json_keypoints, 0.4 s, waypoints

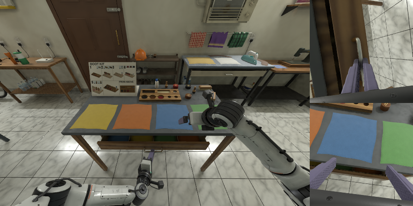R 503 -200 956, 56 0 -83, 0 -100 0, 128. L 471 16 683, 88 -19 -43, -44 0 -90, 10. Base. Head 0 40. Camera 157 0 1378, 76 0 -64, 0 -100 0
{"right": {"points": [435.4, -200.6, 1055.4, 503.1, -126.4, 956.5, 503.1, -274.4, 956.2]}, "left": {"points": [365.2, 38.8, 734.7, 464.3, 15.5, 669.4, 477.4, 15.5, 696.1]}, "base": [0.0, 0.0, 0.000], "head": [0.001, 0.699]}

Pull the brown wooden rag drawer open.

{"right": {"points": [434.4, -200.5, 1056.0, 502.2, -126.4, 957.1, 502.2, -274.4, 956.9]}, "left": {"points": [362.1, 38.1, 736.8, 463.7, 14.9, 676.5, 472.5, 14.9, 694.7]}, "base": [-21.6, 0.0, 0.000], "head": [-0.001, 0.699]}
